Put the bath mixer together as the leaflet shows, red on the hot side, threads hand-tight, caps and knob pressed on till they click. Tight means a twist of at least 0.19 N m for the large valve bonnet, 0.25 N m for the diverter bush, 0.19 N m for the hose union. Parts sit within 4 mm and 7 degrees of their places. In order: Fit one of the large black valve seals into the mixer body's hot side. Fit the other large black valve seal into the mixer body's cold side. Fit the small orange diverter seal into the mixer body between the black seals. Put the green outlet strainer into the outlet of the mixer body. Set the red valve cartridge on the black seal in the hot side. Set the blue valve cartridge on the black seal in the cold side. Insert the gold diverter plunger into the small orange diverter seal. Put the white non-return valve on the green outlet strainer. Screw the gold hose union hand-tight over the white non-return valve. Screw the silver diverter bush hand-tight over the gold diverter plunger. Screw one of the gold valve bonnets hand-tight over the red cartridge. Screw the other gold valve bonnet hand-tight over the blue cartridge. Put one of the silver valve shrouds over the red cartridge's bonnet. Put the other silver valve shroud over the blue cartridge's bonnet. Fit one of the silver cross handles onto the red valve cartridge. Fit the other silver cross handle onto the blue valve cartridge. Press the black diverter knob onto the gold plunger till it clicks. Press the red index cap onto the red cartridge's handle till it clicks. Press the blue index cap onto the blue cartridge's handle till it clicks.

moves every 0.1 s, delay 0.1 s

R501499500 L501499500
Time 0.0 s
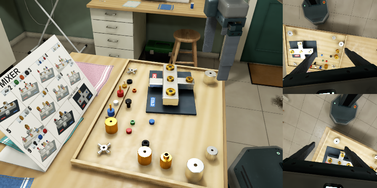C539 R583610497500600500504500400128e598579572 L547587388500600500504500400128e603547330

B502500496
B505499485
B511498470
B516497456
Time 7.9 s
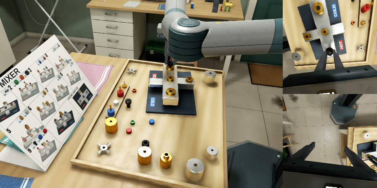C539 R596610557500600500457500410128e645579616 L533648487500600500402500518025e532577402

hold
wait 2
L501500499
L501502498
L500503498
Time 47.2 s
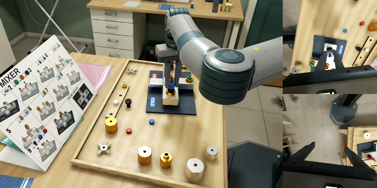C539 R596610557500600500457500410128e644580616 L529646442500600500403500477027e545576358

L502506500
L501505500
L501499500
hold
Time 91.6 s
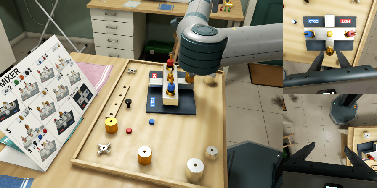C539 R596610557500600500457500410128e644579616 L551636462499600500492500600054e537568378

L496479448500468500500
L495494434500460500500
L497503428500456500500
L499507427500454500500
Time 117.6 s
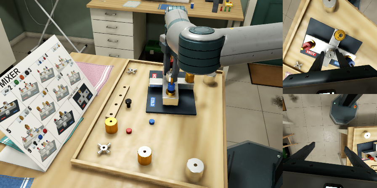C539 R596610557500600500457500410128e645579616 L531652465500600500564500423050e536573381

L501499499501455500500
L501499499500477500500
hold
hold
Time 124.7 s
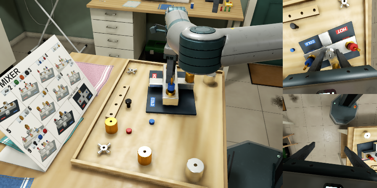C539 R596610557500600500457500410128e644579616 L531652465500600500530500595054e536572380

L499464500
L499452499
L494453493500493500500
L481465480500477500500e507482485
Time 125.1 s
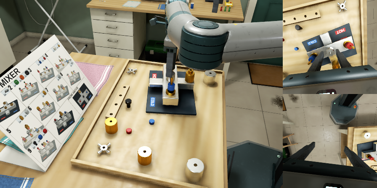C539 R596610557500600500457500410128e644579616 L530638464499600501528500596054e537566379

L467482466500461499500
L458493457500451499500
L455500454500447500505
L454504454499446500500
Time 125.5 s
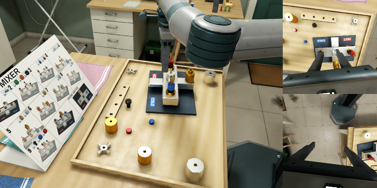C539 R596610557500600500457500410128e644579616 L516634451500600501476499597058e540564369

L454508454499446500500e508504482
L454510453500446501500e508503483
L453512453500446501503
L453513454500445501500
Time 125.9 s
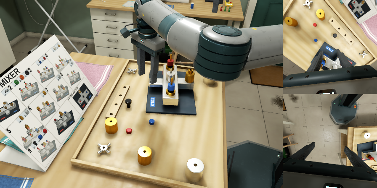C539 R596610557500600500457500410128e644579616 L501637437500600500426500567062e544566362

L454516456499445501500
L456519455499445501500
L458523454499446501500e498509502
L459527455500446501500
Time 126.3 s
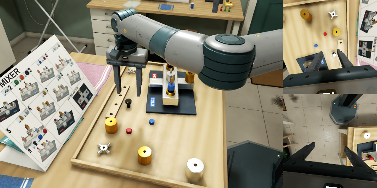C539 R596610557500600500457500410128e644579616 L483644419501600500400501497062e544570360

L464530460500451501500
L474530472499462501500
L485526483499475501500
L494516493499487501500
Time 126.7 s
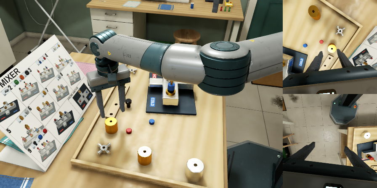C539 R596610557500600500457500410128e644579616 L472653408501600501412501452062e543574362

hold
hold
hold
hold
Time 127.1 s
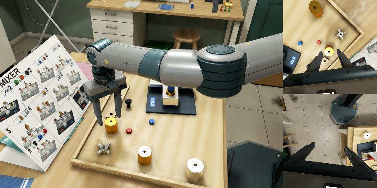C539 R596610557500600500457500410128e644579616 L471656407500600500416500445062e543575362

hold
hold
L502498502
hold
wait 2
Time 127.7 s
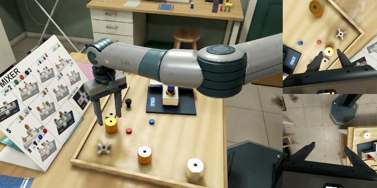C539 R596610557500600500457500410128e644579616 L471656407500600500416500445062e543575362

L503511501
L505523501
L505529501
L503525501
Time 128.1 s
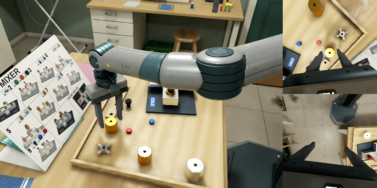C539 R596610557500600500457500410128e644579616 L472664408500600500416500445062e543578362

L502515501e497505506
L501506501
hold
hold
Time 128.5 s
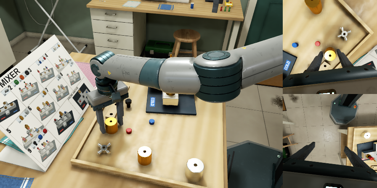C539 R596610557500600500457500410128e644579616 L472667408500600500416500445062e543579363

hold
L501499501500500500474
hold
hold
hold
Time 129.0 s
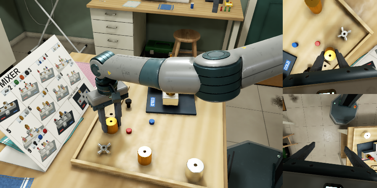C539 R596610557500600500457500410128e644579616 L472667408500600500416500445045e542579363

hold
hold
L505483504500496500500
L509467509500490500500
L517452522500479501500
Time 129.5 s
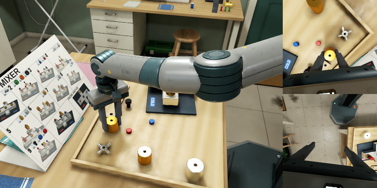C539 R596610557500600500457500410128e644579616 L474661410500600500421500439045e543577362

L527449534500469500500
L535451543500463500500e499476504
L539455548500461499500
L541459554501460499500
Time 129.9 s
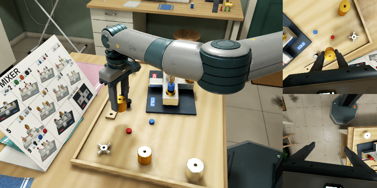C539 R596610557500600500457500410128e644579616 L484646422499600500449499414045e544569361

L542462558501460499500
L543466559501460499500e490480525
L543469558500460499500
L544473559500460499500
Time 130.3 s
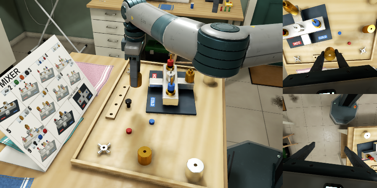C539 R596610557500600500457500410128e644579616 L498634442499600500496500400045e541562368

L545475561501460499500
L547478561501460499500e489481539
L548480560501460500500
L548484560500460500500
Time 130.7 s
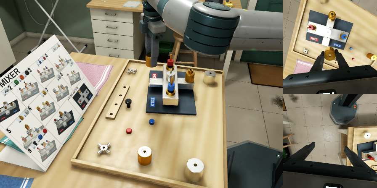C539 R596610557500600500457500410128e644579616 L516626466499600500549500413045e538555381

L547488560501460500500
L544497557501462499500e493488551
L539508549501466499500e494494547
L527525531501478500500e494507533
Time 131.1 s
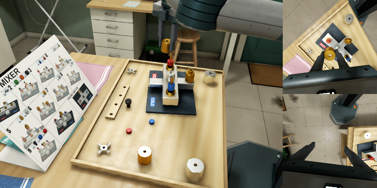C539 R596610557500600500457500410128e644579616 L531626485500600499582500442045e535550399

L515539514501489500500e494518518
L506545502e494525507
L501540499e495524504
L500526498e497516503
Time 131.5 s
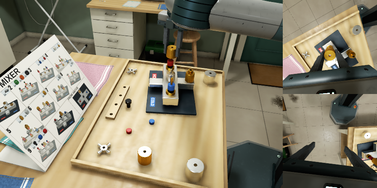C539 R596610557500600500457500410128e644579616 L533639487500600500585500447045e533557403

L501512499
hold
hold
hold
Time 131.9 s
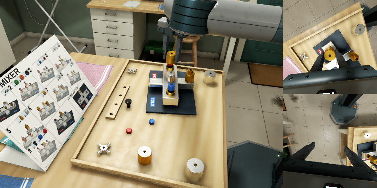C539 R596610557500600500457500410128e644579616 L533643487500600500585500447045e533559403

hold
hold
L500499499
L500499498
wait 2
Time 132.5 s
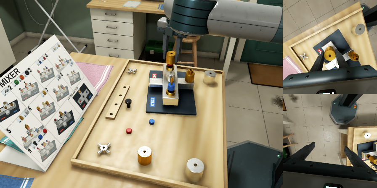C539 R596610557500600500457500410128e644579616 L533643487500600500585500447045e533559403

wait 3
L501498500
L500499500
L501501500
L501504500
L501505500
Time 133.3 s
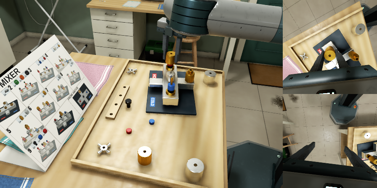C539 R596610557500600500457500410128e644579616 L533644487500600500585500447045e533559403

L501505500
L501505500
L501505499
L502506499
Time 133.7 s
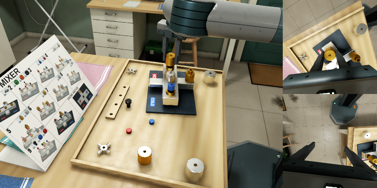C539 R596610557500600500457500410128e644579616 L533646487500600500585500447045e533561404

L502506499
L502505499
L501503500
L501503500
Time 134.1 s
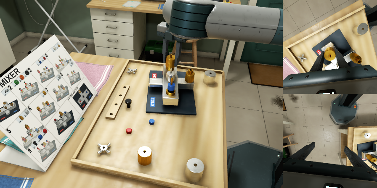C539 R596610557500600500457500410128e644579616 L533648487500600500585500447045e533562404

L501503500
L501504499
L501504499
L501499499
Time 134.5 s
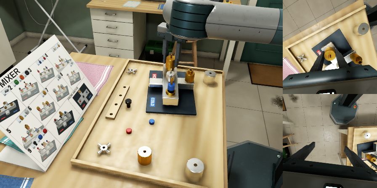C539 R596610557500600500457500410128e644579616 L533649487499600500585501447045e532562404

hold
hold
hold
hold
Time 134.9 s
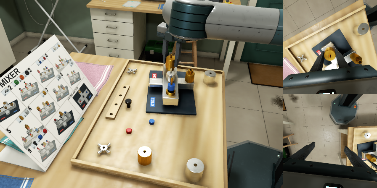C539 R596610557500600500457500410128e644579616 L533649487500600500585500447045e532562404

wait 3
L501500498
hold
L500500498
L500501499
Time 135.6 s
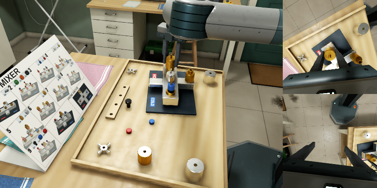C539 R596610557500600500457500410128e644579616 L533649487499600500585501447045e532562404

L501502500
L501502500
L501502499
hold
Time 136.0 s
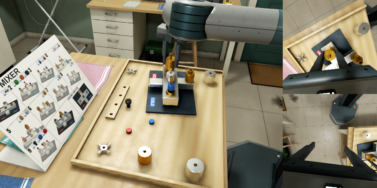C539 R596610557500600500457500410128e644579616 L533650487500600500585500447045e532563404

L501501499
hold
hold
L501502499500523500500
L501502499500547500500
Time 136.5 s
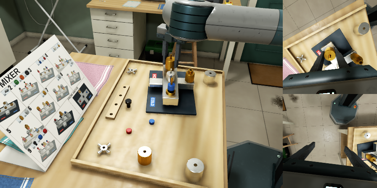C539 R596610557500600500457500410128e644579616 L533650487500600500584500446045e532563404

L501502500500564500500e499506503
L501502500500568500500
L501502500500569500500e499505503
L501502500500570500500
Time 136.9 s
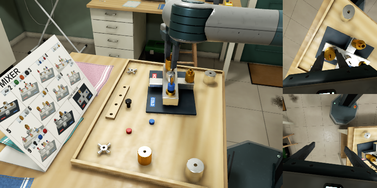C539 R596610557500600500457500410128e645579616 L533650487500600500526500403045e532565404

L501502499500570500500e500503502
L501502499500570500500
L501502499500570500500
L501502499500570500500e499506501
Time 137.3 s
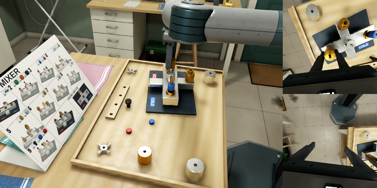C539 R596610557500600500457500410128e644579616 L533650487500600500436500423045e532566404

L501502499500569500500
L501502499500569501500e500502502
L501502499500570501500
L501501498500570501500
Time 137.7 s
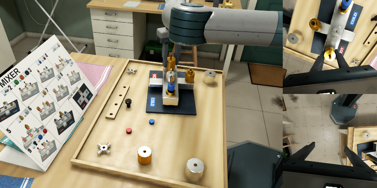C539 R596610557500600500457500410128e644580616 L533650487500600500401500487045e532566404

L501501498500570501500e499505501
L501501498500570501500
L501501499500570501500e500501502
L501501499500569501500
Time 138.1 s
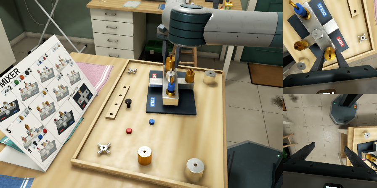C539 R596610557500600500457500410128e645579616 L533650487500600500432500574045e532567403

L501501499500569501500
L500501500500569500500e499505502
L500501500500569500500
L500501500500569500500e499503503
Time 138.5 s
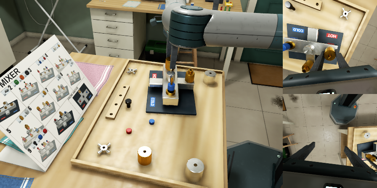C539 R596609557500600500457500410128e644579616 L533650487500600500510500600045e532568403

L500502500500570500500
L500502500500570500500e500502502
L500501500500567500500
L500501501500531500500
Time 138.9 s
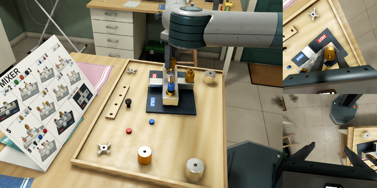C539 R596610557500600500457500410128e644579616 L533650487500600500575500567045e532568403

L501502501500486500515
L501502501500450500512e500498504
L501501500500435500500
L500498500500431501500
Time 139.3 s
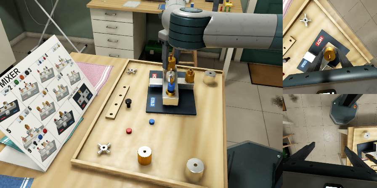C539 R596610557500600500457500410128e644579616 L533651488500600500554500584057e532568404

L501498499500431501500
L501499499500431500500e500499502
L501500499501431500500
L500500499501431500500
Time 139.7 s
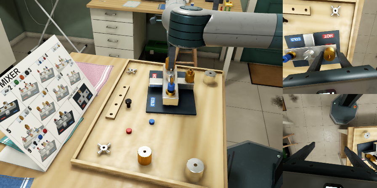C539 R596610557500600500457500410128e644580616 L533651488500600500483500599057e532568404

L500499499500431500500e500498502
L501499499500431500500
L501499499500431500500
L501499500500431500500
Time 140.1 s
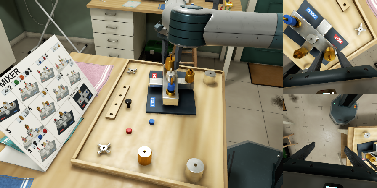C539 R596610557500600500457500410128e644579616 L533651487500600500415500553057e532567404

L501499500500431500500e500497504
L501499500500431500500
L502499499500431500500
L502500499500431500500
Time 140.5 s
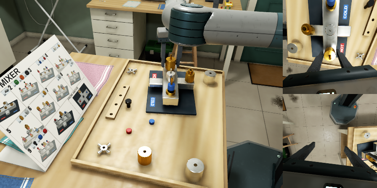C539 R596610557500600500457500410128e644579616 L533651488500600500408500461057e532566404

L501500499500431500500e500498502
L501499499500431500500
L501498499500431500500
L501498500501431500500
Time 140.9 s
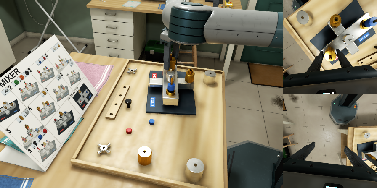C539 R596610557500600500457500410128e644580616 L533651487500600500458500409057e532565404

L501499500501431500500e500497502
L501499499501431500500
L501499499500431500500
L501499499500432500500
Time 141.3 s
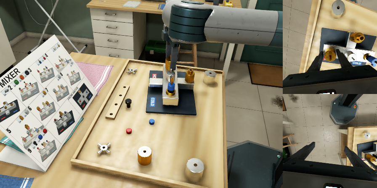C539 R596610557500600500457500410128e644579616 L533651487500600500541500409057e532564404

L501499499500461500500
L501499500500506500500e500499503
L501499499500544500479
L501499499500563500500
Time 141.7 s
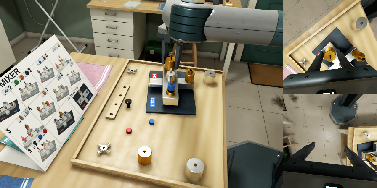C539 R596610557500600500457500410128e644579616 L533651487500600500567500426057e532564405

L501499499500568500500e499505500
L500500500500569500500
L500500500500569500500e500502502
L500500500500569500500
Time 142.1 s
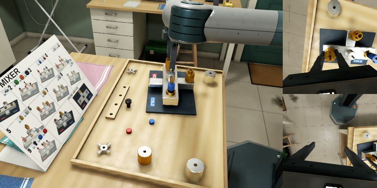C539 R596610557500600500457500410128e644579616 L533651487500600500491500400044e532565404

L500500500500569500500
L500500501500569500500e499505502
L500500501500569500500
L500500501500569500500e499503503
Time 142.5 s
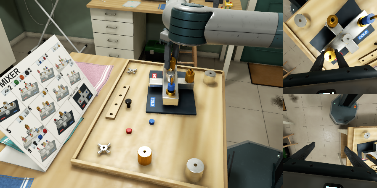C539 R596610557500600500457500410128e644579616 L533651487500600500420500440044e532566404

L501500501500569500500
L501500501500569500500
L501500501500570500500e500502503
L501500501500570500500
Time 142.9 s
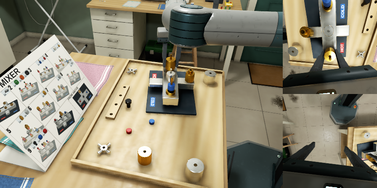C539 R596610557500600500457500410128e645579616 L533651487500600500402500521044e532567403

L502500501499569500500
L502499501499569500500e499504503
L502499501500569500500
L502500501500569500500e500500503
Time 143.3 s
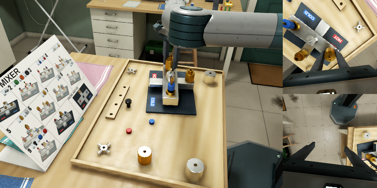C539 R596610557500600500457500410128e645579616 L533651487500600500460500592044e532568403

L502500501500569501500
L502500500500569501500
L502500500500569501500
L502500500500569501500e499503502
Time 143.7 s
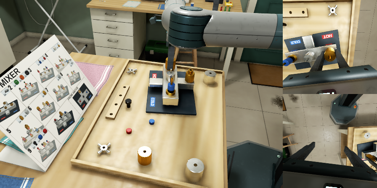C539 R596610557500600500457500410128e644579616 L533651487500600500533500594044e532569403

L502500500500569501500
L502499500500559501500
L501499499500537501500
L501499499
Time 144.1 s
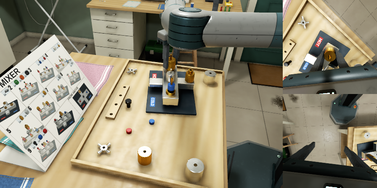C539 R596610557500600500457500410128e645579616 L533651487500600500591500541044e532569403

hold
hold
hold
L501499499500477501514
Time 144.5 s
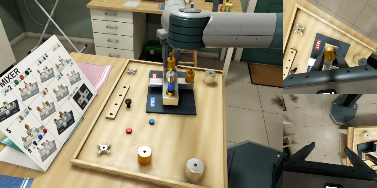C539 R596610557500600500457500410128e645579616 L533651487500600500593500538044e532570403

L501499500500453501513
L501499500500436501500e500499502
L501499500500432500500
L501499499500431500500
